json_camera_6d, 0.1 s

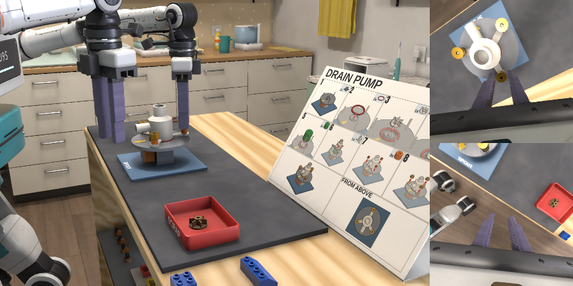R -202 -18 851, 0 95 32, 74 21 -64, 34. L -78 -54 1099, 0 95 32, -3 -32 95, 31. Camera 416, 0 -95 -32
{"right": {"position": [-0.202, -0.018, 0.851], "rotation": [0.677, -0.237, 0.697, 0.736, 0.215, -0.642], "gripper": 0.034}, "left": {"position": [-0.078, -0.054, 1.099], "rotation": [-0.999, 0.014, -0.032, -0.035, -0.320, 0.947], "gripper": 0.031}}

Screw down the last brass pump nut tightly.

{"right": {"position": [-0.202, -0.018, 0.851], "rotation": [0.677, -0.237, 0.697, 0.736, 0.215, -0.642], "gripper": 0.034}, "left": {"position": [-0.078, -0.053, 1.099], "rotation": [-0.906, 0.138, -0.400, -0.423, -0.289, 0.859], "gripper": 0.031}}
